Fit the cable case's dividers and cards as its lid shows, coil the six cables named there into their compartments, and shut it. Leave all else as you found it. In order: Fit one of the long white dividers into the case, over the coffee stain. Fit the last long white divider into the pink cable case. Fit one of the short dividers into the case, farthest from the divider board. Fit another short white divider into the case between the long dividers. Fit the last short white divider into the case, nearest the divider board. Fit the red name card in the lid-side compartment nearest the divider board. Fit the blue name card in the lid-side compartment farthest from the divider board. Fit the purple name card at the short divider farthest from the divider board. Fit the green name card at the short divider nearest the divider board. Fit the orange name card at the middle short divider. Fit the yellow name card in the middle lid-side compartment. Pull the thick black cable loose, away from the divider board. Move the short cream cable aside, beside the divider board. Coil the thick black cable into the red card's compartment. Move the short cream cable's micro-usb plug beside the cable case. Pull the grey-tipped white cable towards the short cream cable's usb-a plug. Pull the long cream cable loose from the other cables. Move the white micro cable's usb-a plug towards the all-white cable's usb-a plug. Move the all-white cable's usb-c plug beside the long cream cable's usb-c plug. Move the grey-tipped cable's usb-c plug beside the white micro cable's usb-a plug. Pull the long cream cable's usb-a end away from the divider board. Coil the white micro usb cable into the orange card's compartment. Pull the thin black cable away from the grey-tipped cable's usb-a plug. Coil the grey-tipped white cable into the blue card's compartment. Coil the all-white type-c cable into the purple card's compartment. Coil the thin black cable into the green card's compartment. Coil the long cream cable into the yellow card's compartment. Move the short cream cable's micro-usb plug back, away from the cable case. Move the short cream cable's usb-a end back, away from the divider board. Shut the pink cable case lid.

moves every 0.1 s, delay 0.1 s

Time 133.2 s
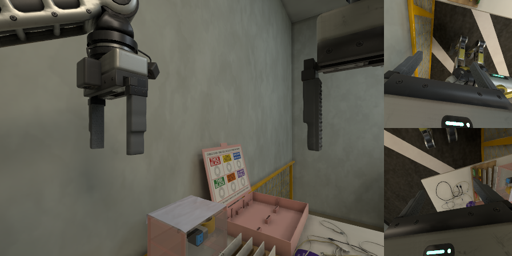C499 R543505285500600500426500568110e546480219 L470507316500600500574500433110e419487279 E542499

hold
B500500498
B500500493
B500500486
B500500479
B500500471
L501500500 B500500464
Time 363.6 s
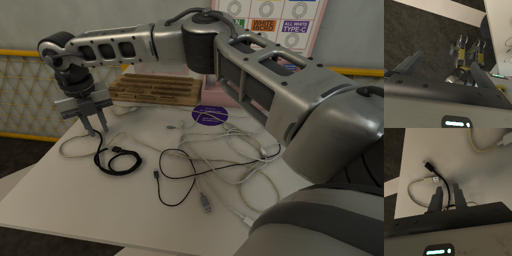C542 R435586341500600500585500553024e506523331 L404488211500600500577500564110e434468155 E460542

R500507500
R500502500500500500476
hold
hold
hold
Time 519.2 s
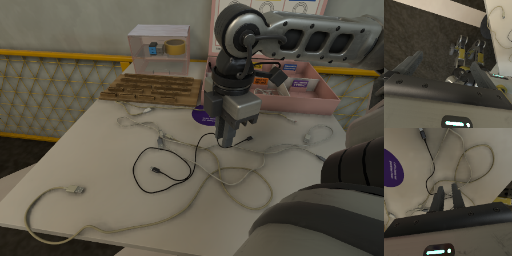C542 R516571318501600498541498409018e587524322 L404488211500600500577500564110e434468155 E460542

hold
R487499504500489501508
R474498508500477501500e475484516
R463497512501467500500e464478521
R458496514501461500500e457479521
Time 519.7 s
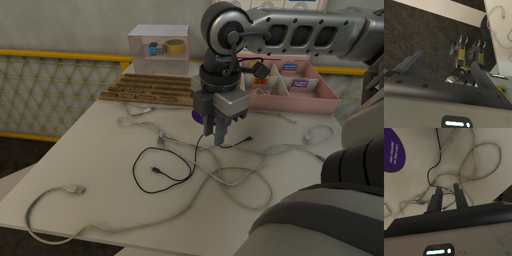C542 R509570320501600499560498420026e582521325 L404488212500600500577500564110e434468155 E460542

R454496514500457501500e454483519
R453496514500457501500
R454497514501457501500 L500500500
R456501513501459501500
R467513510501470501500
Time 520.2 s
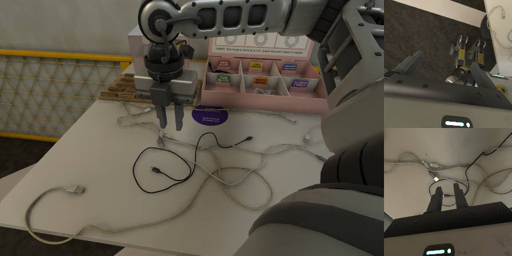C542 R485568328501600500599499485026e559512335 L404488212500600500577500564110e434468155 E460542

R480525507500482501500
R492528504500491501500
R498523501
R500513500
hold
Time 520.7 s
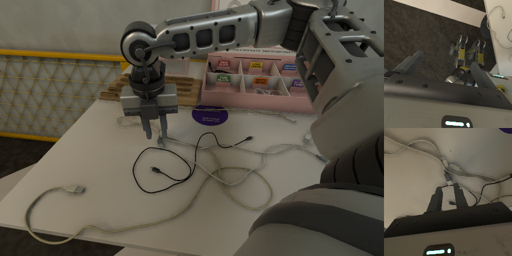C542 R477579330500600500600500510026e549516337 L404488212500600500577500564110e434468155 E460542

hold
hold
R501508504500494500500e501500500
R502517508500488500500
R502519507500491500500
R501515503500496500500
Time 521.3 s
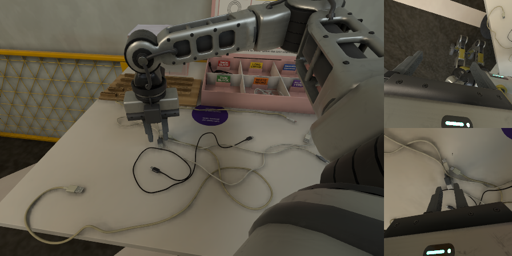C542 R478583332500600500598500518026e549517338 L404488212500600500577500564110e434468155 E460542

R501508500
R500503500500500500474
hold
R500500500
hold
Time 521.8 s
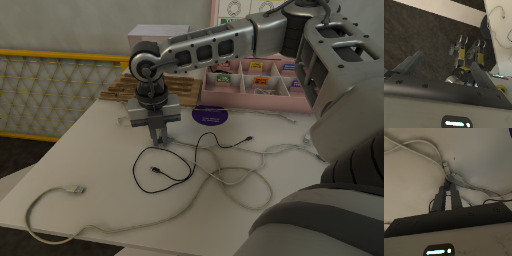C542 R478587333500600500598500521013e549519338 L404488212500600500577500564110e434468155 E460542

R500497500
R500485500
R500470501500504501500
R498456506503517504500
R496448512505531507500
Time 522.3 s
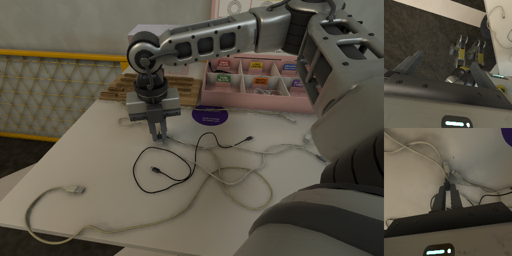C542 R478581333499600500598501519012e550517337 L404488212500600500577500564110e434468155 E460542

R494442516506540511500e512476492
R493438518505544514500
R493436518504540518500
R493436517503534520500
R494435516503529521500
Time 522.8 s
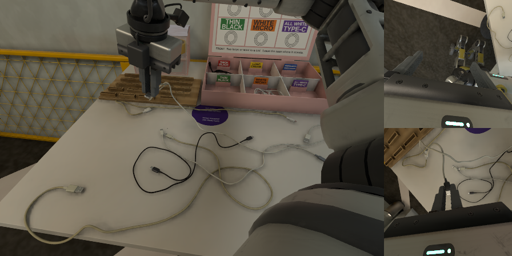C542 R475550341482597515586523455012e556506333 L404488211500600500577500564110e434468156 E460542

R495434516503526521500
R500435516503524521500e513485490
R506435515503521521500
R513436514504517520500
R518437514505513519500
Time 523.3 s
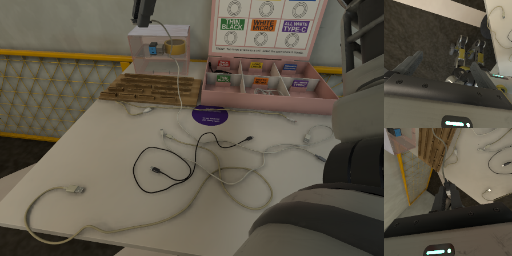C542 R474515349458584534542551425012e563499329 L404488212500600500577500564110e434468156 E460542

R523439513505510518500
R526440512505508517500
R529441511505507518500e517497490
R530441510506506519500
R533442507506505520500
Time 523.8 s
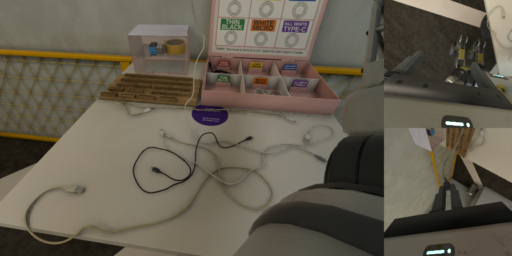C542 R487482356441563550508566425012e572497324 L404488212500600500577500564110e434468155 E460542

R535443505506504522500
R538444502506502524500
R541446499507501525500
R543447498507500526500
R544447497507499526500
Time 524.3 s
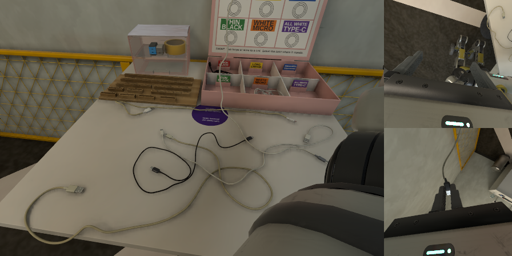C542 R506452358425529559475570433012e580501320 L404488212500600500577500564110e434468155 E460542

R544447496508500525500e513507493
R544446495508501525500e508504495
R544445494508502524500e502500498
R543446494508503523500
R542445492508506521500
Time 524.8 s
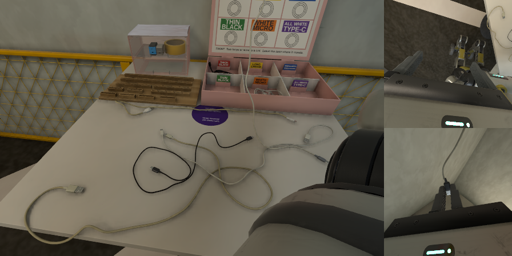C542 R530424356422484560444560443012e585503318 L404488211500600500577500564110e434468155 E460542

R543444491508507520500e492486498
R543444490509508519500e486481500
R542445492508508519500e484478498
R541446491508508519500e483475496
R540449490508508518500e481473494
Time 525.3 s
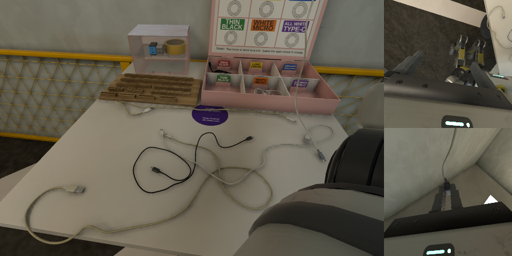C542 R553394351441450563419542459012e580494317 L404488212500600500577500564110e434468155 E460542

R532460493506507514500e484478493
R522473495504505510500e489483493
R511486497502503506500e494492497
hold
hold
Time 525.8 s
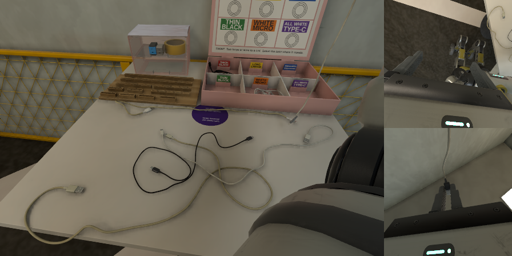C542 R567376348461433563408526471012e573484313 L404488212500600500577500564110e434468155 E460542

hold
R500500500
hold
hold
hold
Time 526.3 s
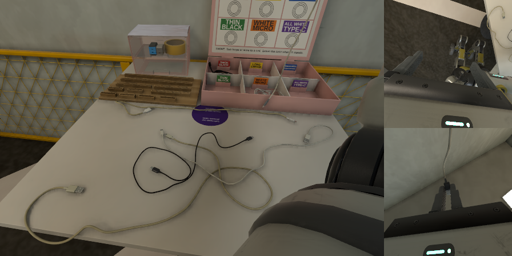C542 R567376348462432563408525471012e573484314 L404488212500600500577500564110e434468155 E460542

hold
hold
hold
hold
hold
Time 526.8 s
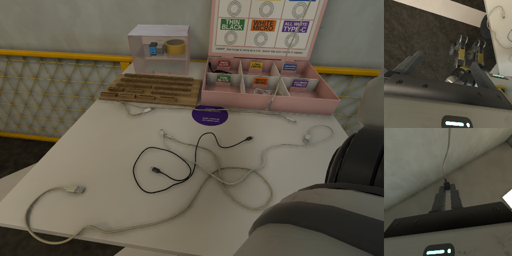C542 R567376348461432563408526471012e573484314 L404488212500600500577500564110e434468155 E460542

hold
hold
hold
hold
hold
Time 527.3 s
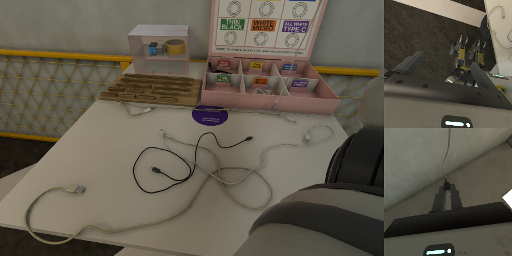C542 R567376348461432563408526471012e573484314 L404488212500600500577500564110e434468155 E460542

hold
hold
hold
hold
hold
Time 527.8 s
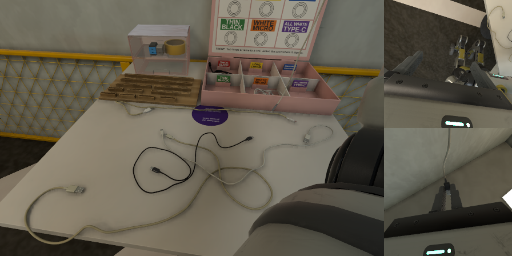C542 R567376348461432563408526471012e573484314 L404488212500600500577500564110e434468155 E460542

hold
hold
hold
hold
hold
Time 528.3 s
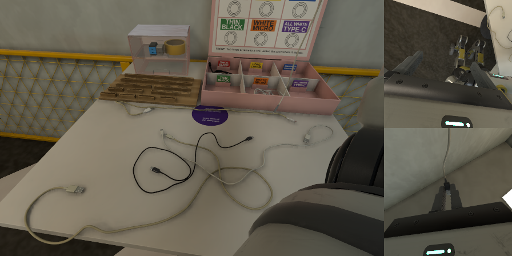C542 R567376348461432563408526471012e573484314 L404488212500600500577500564110e434468155 E460542

hold
hold
hold
hold
hold
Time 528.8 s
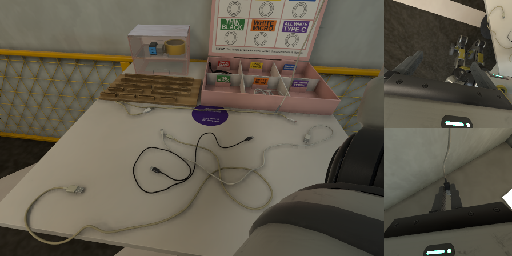C542 R567376348461432563408526471012e573484314 L404488212500600500577500564110e434468155 E460542

hold
hold
hold
hold
hold
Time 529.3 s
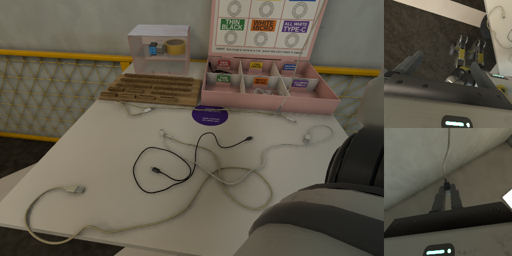C542 R567376348461432563408526471012e573484314 L404488212500600500577500564110e434468155 E460542

hold
hold
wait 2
R490514500497501492500
R479529499493501483500
R469546499489502474500
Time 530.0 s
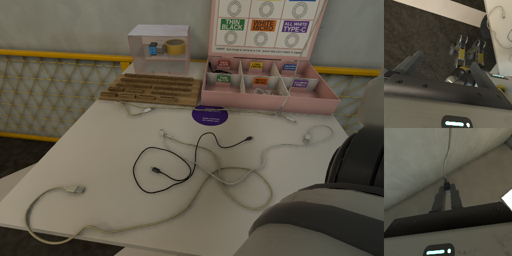C542 R566378347459435564409529471012e574485314 L404488212500600500577500564110e434468155 E460542

R461557497486502468500
R458562497485502466500
R457562497486502465500
R455560498490501467500
R453558498493499469500
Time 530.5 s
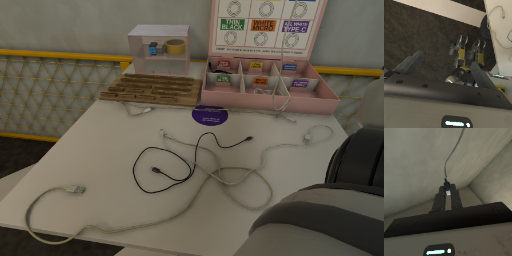C542 R546407346438481576434566463012e576489316 L404488212500600500577500564110e434468155 E460542

R451555501496498471500
R450551501499496473500e497510508
R449550502501495475500
R449549502501494476500
R449548502501494476500
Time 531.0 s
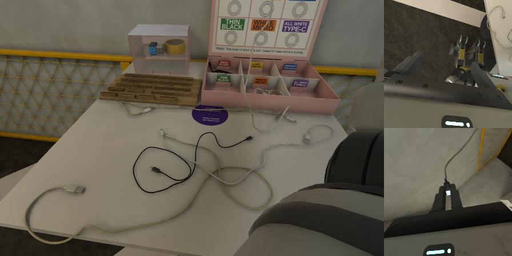C542 R520435346435518574476588458012e575494320 L404488211500600500577500564110e434468156 E460542

R449548501501493477500
R449548500500493478500
R450549499499493479500
R450549498497492480500
R451549498495492481500e475498508
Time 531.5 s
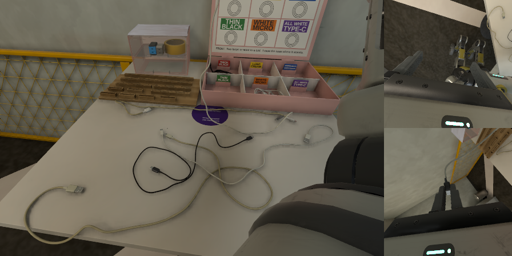C542 R493461347440544567519589459012e566495326 L404488212500600500577500564110e434468156 E460542

R452550497494492482500e472497507
R452550497494492483500e468499508
R452549497493491483500e463500508
R452549497493491483500
R453550497494492485500
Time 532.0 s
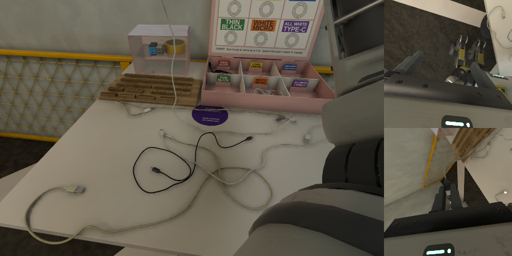C542 R467488345450569552553572455012e549495330 L404488212500600500577500564110e434468155 E460542

R454551497494494487500
R455551498493495489500
R456552499493496491500
R457553500493497493500
R457553500493498495500
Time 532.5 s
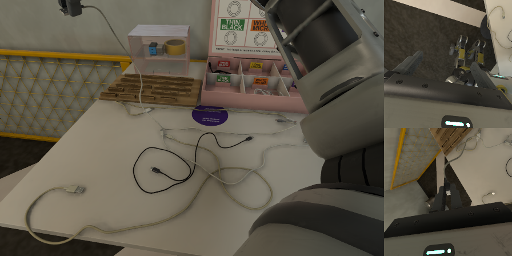C542 R443516344463585537573551455012e527500332 L404489212500600500577500564110e434468155 E460542

R458553500493498495500
R459554501493498496500
R462556502493498496500
R467558503494499497500
R473561504495499497500
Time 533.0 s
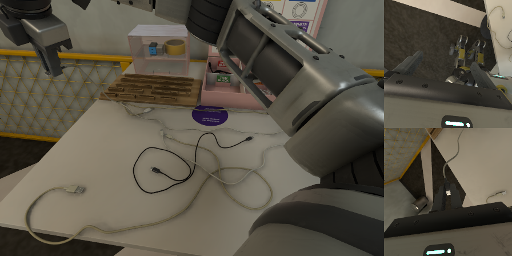C542 R421545344471593524579537452012e507512329 L404488212500600500577500564110e434468155 E460542

R479563506496499497500
R484563507497499498500
R488559507498499499500
R492546506499499499500
R495531504499499499500
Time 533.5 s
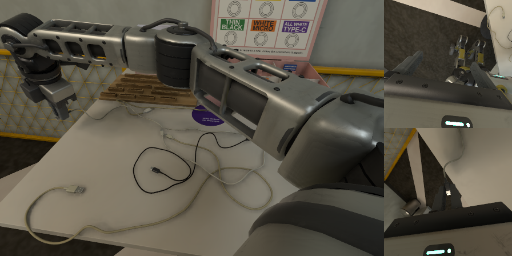C542 R410578347476596516582529451012e494528323 L404488212500600500577500564110e434468155 E460542

R498515502
hold
hold
hold
hold
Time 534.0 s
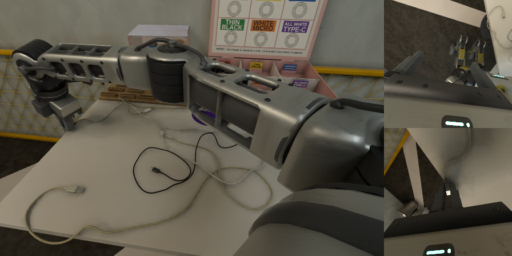C542 R409587348476596515583528451012e492532321 L404489212500600500577500564110e434468155 E460542

hold
hold
hold
hold
hold
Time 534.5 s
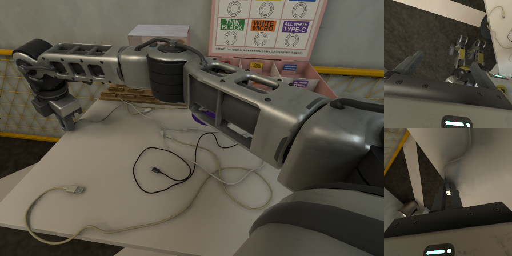C542 R409586348476596515583528451012e492532321 L404489212500600500577500564110e434468155 E460542

R489497490501498502500
R477493478502496505500
R466491466504493507500
R460492460505491509500
R457495453506486509500
